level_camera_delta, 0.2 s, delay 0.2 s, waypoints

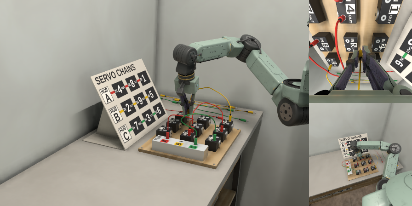R 155 485 1454, 13 96 26, -91 1 42, 9. Base. Camera 604, 1 30 95, 100 -3 0

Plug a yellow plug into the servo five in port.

R533501473499500500496 B500500500
